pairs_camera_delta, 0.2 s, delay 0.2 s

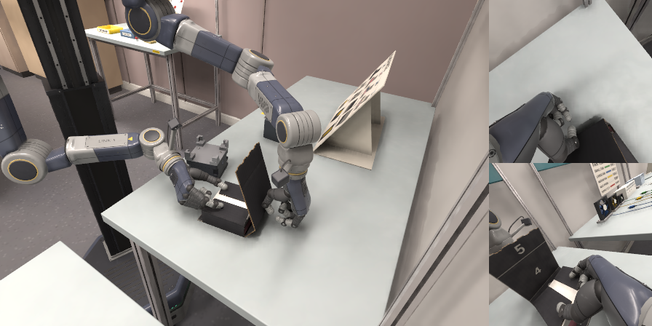R -59 80 702, 91 38 18, -7 55 -83, 34, tips 17 13 124, 15 81 125, 6 44 74, -10 40 66, -21 39 60. L 66 126 678, -55 52 65, -74 -67 -9, 2, tips 18 -34 106, 18 -60 108, 6 -43 74, -10 -40 66, -21 -38 59. Base. Camera 527, 3 -81 -58

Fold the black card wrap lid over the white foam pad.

R: position x=-1 y=+7 z=+4 rotation rx=-0.5 ry=-0.5 rz=+0.9 grip=-1 thumb thumb_x=-12 thumb_y=+0 thumb_z=-1 index index_x=+0 index_y=+0 index_z=+0 middle middle_x=+0 middle_y=+0 middle_z=+0 ring ring_x=+0 ring_y=+0 ring_z=+0 little little_x=+0 little_y=+0 little_z=+0 | L: position x=-30 y=-16 z=+5 rotation rx=+0.1 ry=-0.1 rz=+0.1 grip=+1 thumb thumb_x=-1 thumb_y=+0 thumb_z=+0 index index_x=+0 index_y=+0 index_z=+0 middle middle_x=+0 middle_y=+0 middle_z=+0 ring ring_x=+0 ring_y=-1 ring_z=-1 little little_x=+0 little_y=+0 little_z=+0 | base forward=+0 left=+0 turn_left=+0.0
